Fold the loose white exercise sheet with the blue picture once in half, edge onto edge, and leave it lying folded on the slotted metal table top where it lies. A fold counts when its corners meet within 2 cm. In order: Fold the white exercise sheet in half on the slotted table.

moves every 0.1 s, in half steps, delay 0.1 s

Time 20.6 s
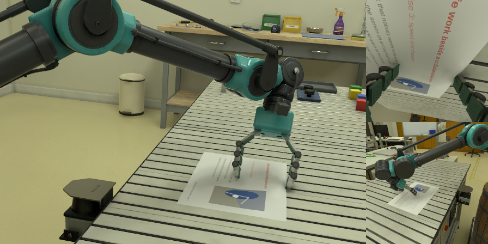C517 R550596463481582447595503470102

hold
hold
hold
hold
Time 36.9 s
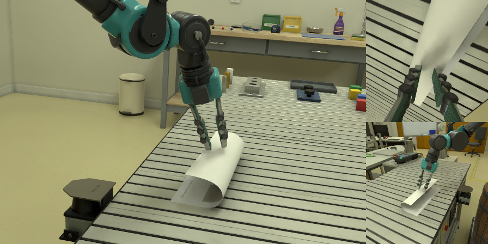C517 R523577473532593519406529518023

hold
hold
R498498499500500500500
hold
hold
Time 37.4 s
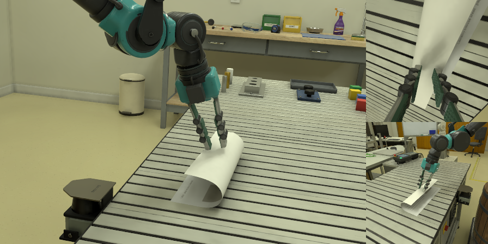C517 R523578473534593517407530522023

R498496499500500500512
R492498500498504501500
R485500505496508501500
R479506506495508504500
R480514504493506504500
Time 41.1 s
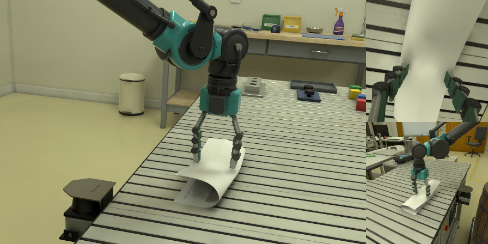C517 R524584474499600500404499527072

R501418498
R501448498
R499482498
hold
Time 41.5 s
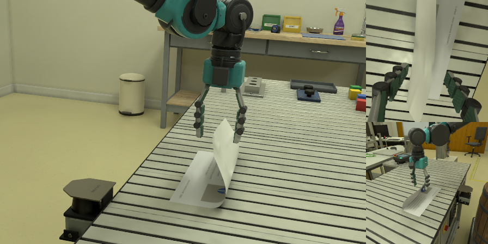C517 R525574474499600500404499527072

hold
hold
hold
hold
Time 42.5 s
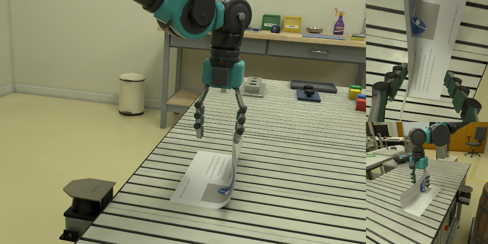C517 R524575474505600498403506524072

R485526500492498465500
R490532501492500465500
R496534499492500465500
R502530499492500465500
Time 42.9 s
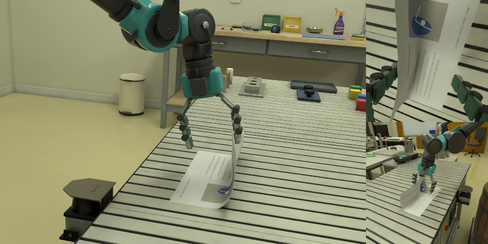C517 R522582474531595493408532522110

R506520498493500469500
R507516496494500473500
R505516496494500475500
R501514498494500481500
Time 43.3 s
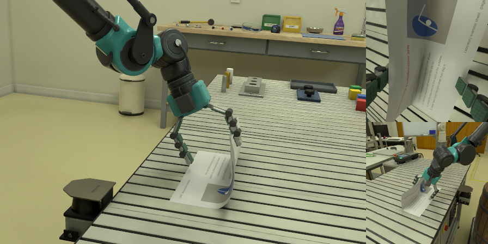C517 R524587473552585488418553519111

R498510499497500489500
R498504499498500494500
hold
hold
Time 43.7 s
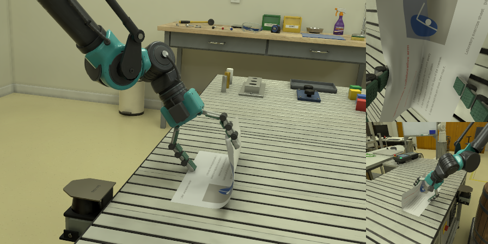C517 R524589473558580486422560518110

hold
R488498502499500498490
R476496505501500496490
R472496504500500494490
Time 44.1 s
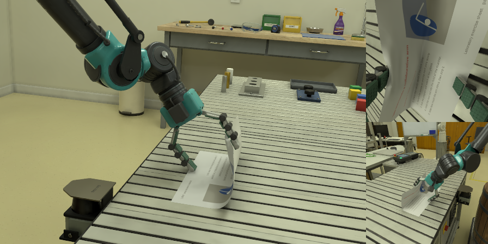C517 R522590474559580486423561518110

R472500504498500494500
R474502504498500494490
R478504502499500496490
R486502502499500498490
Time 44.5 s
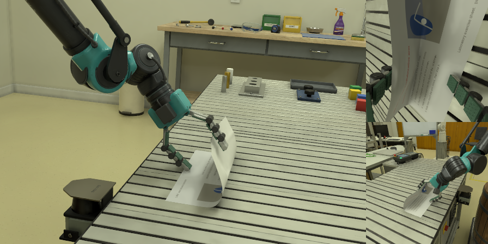C517 R517590475562577486425564517097

R496498501500500500490
R499498498500500500490
R499498498500500500490
R498496499500500500490
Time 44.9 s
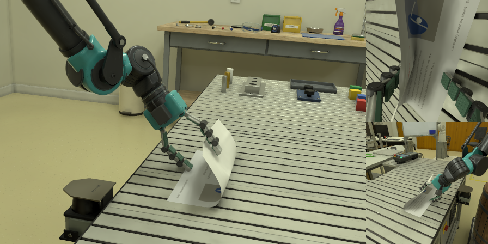C517 R516591475563576485426564517077

R498496499500500500490
R499498498500500500490
R499498498500500500490
hold
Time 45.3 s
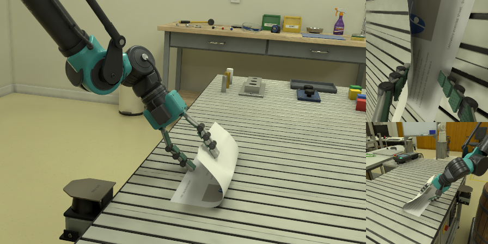C517 R516591475563577485425564517056

hold
hold
hold
R496492499505500515510
R492488500507500531500
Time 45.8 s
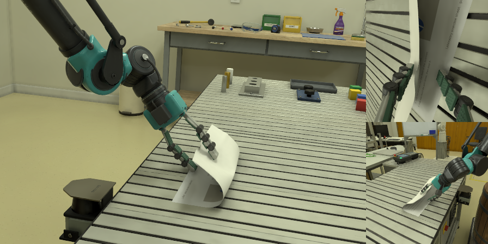C517 R516590475561578486424563517054

R487492500509500537500
R486498502510500539500
R488502502510500539500
R492502500509500537500
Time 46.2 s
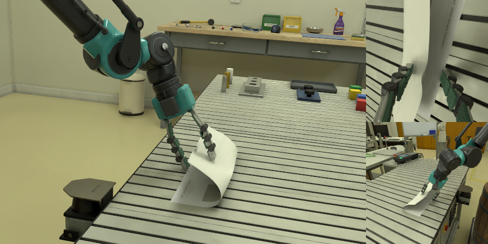C517 R513590476540591490411542520059

R494502500509500537500
R496504499509500537500
R499504498509500537500
R501504498509500537500
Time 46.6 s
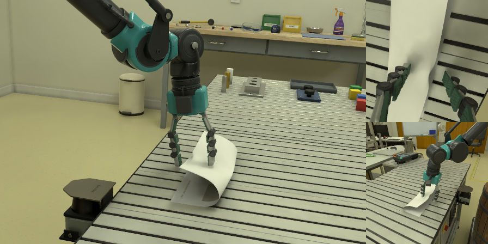C517 R512591476513599497403514522065

R501504498509500537500
R503504497508500535500
R503502497507500529500
R503500497506500519500
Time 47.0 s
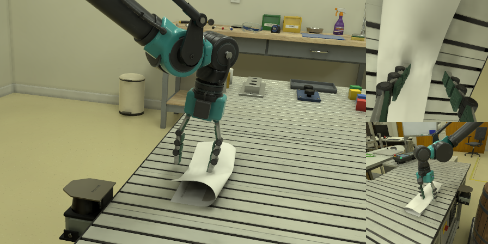C517 R513592476486599503404486522065

R501498498503500510500
R498500499
hold
hold
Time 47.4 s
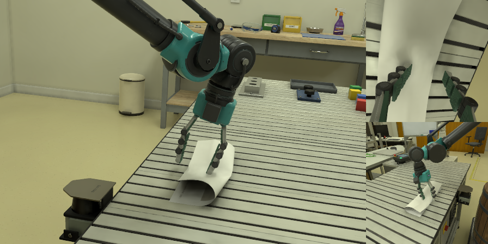C517 R514592476477597505405476522065

hold
R498490499502496508524
R495482497503490516500
R491480492502476520500
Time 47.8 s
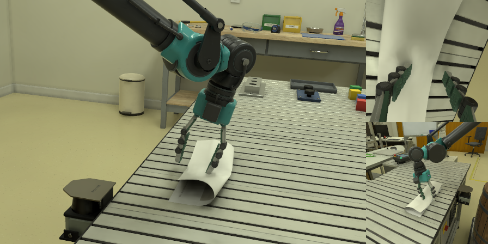C517 R513591476473596506406472519065

R486484488502460520500
R490490480500438515500
R498494473498420509500
R505496469499408504500
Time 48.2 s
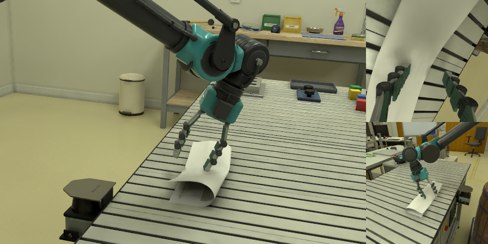C517 R512589473461592496408461491065

R512496469498402501500
R519496471498400499500
R524496476499400498500
R526496482499400498500
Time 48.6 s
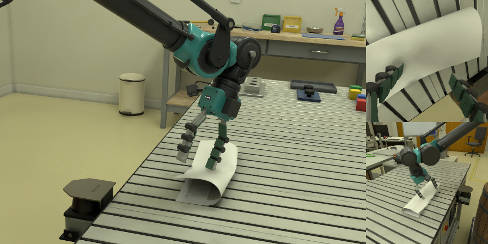C517 R515589466475591468444459427089

R528498488499404498500
R527498492501412498500
R524498495508424498500
R518502497516448499500
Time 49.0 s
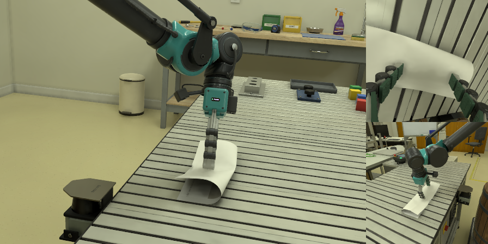C517 R521589464500592461504461408089

R511506495523470501500
R504512493528488504500
R500516492531498505500
R500516494531500505500
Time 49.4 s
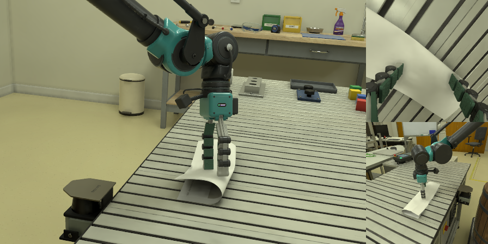C517 R524592463504598479523479405089

R501514496528500504500
R499514496525502505500
R499512496520500504500
R499506496513500502500
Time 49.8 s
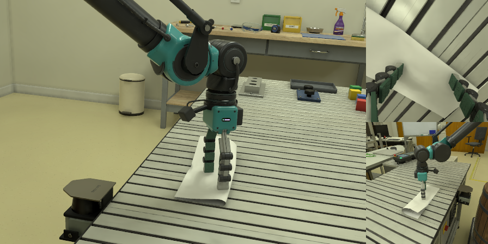C517 R524596463500600499523499403090

hold
hold
R498504501
hold
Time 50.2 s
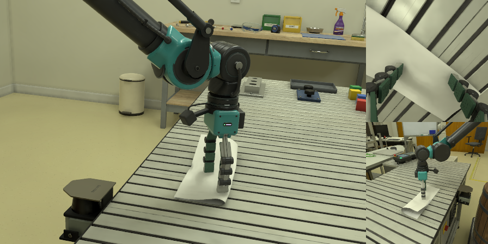C517 R524596462500600502523502403090

hold
R498494501498500501500
R498484501496500499500
R500474500
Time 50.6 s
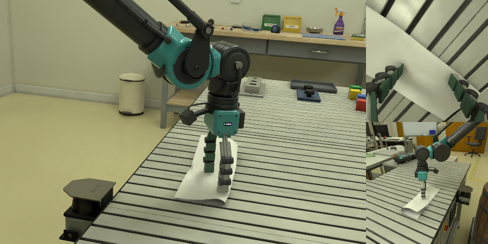C517 R524595462500600500523500403089

R504468499
R507468496
R509468495
R511470497
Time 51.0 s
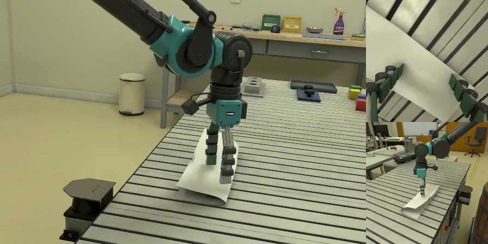C517 R525590462500600500523500403089

R511476495
R505486496
hold
hold
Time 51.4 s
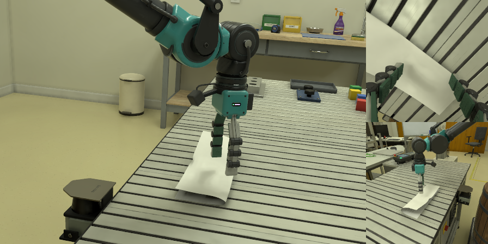C517 R527585462500600500523500403089

hold
R499496498
hold
R501496502500502500493
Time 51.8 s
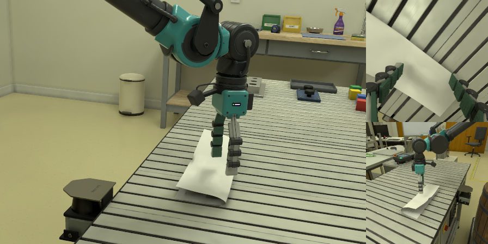C517 R528585462500600500523500403089

R506490519500508500500
R511486538500516500500
R518486559500524500500
R525488576502530499500
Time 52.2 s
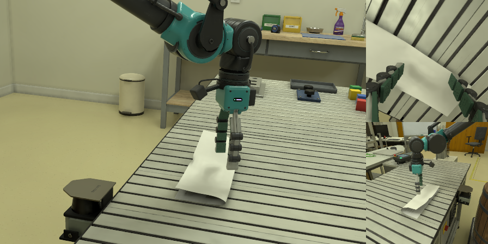C517 R530584470500600499512499401082

R529492583502534499500
R527496584502534499500
R525502576501530498500
R518506561501526498500
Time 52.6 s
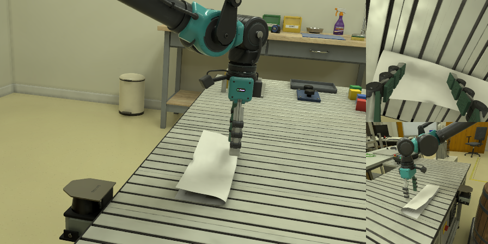C517 R536583486499600500489500401082

R512514540502518499500
R507522523502510499500
R503530510
R501534502
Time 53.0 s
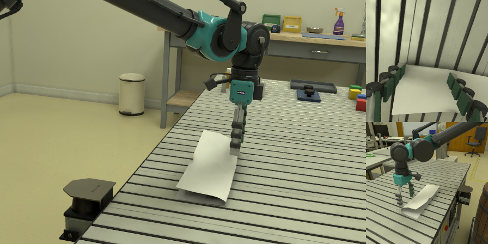C517 R539588494500600500477500403082

R498532499500500500500
R497526497
R498520499
R499512498
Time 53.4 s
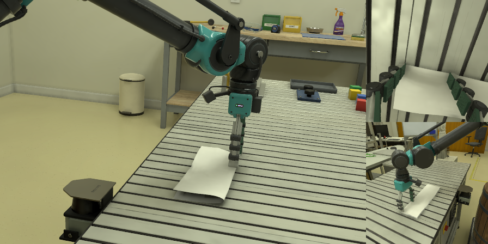C517 R539595494500600500477500403083

hold
hold
hold
hold
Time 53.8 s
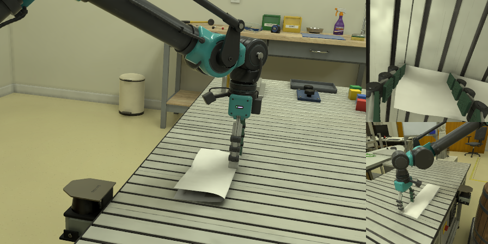C517 R539595494500600500477500403084

hold
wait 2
R499488498
R499470496
R495454489
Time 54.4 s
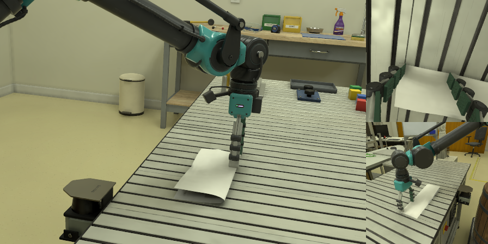C517 R539593494500600500477500403082

R493448475
R486456448
R481466422
R476478405
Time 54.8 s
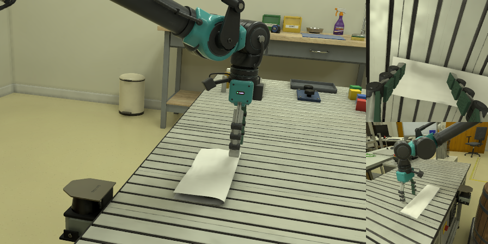C517 R537585486500600500477500403082

R475488397
R474494397
R475496403
R479502416
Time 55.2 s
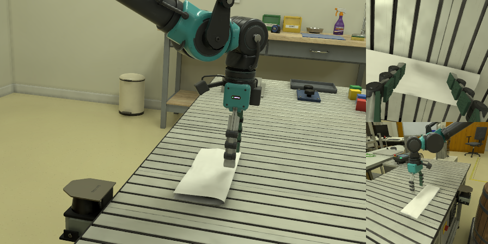C517 R532583464500600501477501403082

R484508432
R489516455
R493522477
R495528491
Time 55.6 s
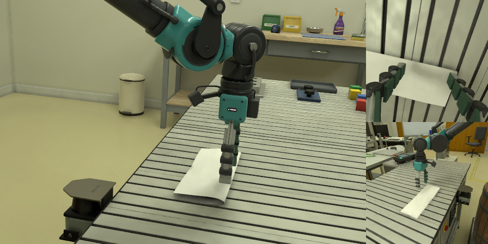C517 R529587451500600500477500403082

R497530497
R499530498
R500528500
R498520499
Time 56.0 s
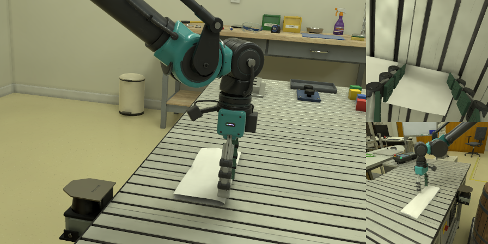C517 R529594451500600500477500403082

R498512499
R498506499
hold
hold
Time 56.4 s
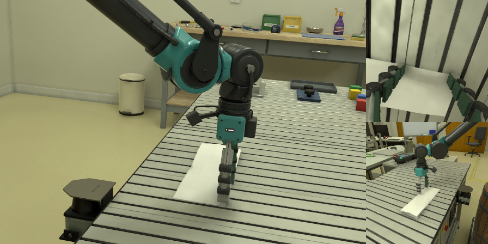C517 R529595451500600500477500403084

hold
R498488501500500500532
R498468501
R498442499
R498420499
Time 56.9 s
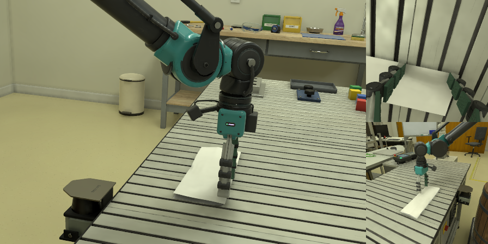C517 R529591451500600500477500403084

R496404499
R494398500
R488400502
R484408503
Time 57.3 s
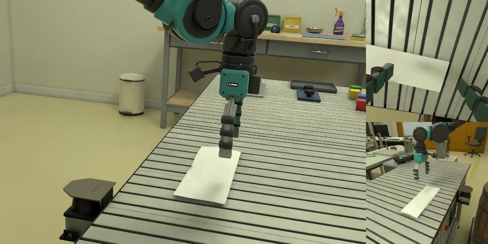C517 R528568451500600500477500403116

R484426503
R486446502
R492470500
R496488499
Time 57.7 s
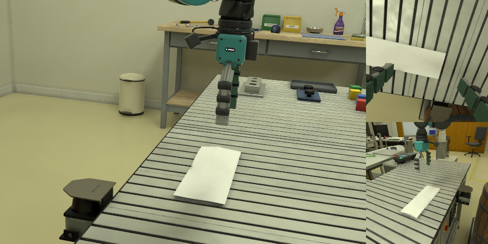C517 R525557452500600500477500403116

hold
hold
hold
hold
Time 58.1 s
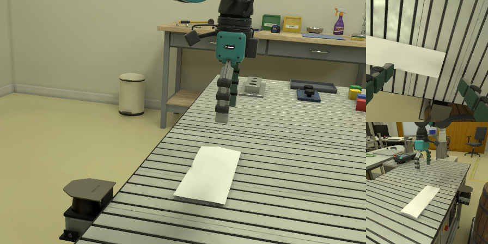C517 R525556452500600500477500403116

hold
hold
hold
hold
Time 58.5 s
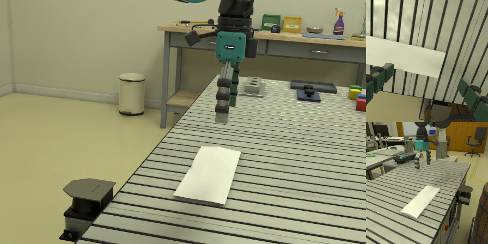C517 R525557452500600500477500403116

done
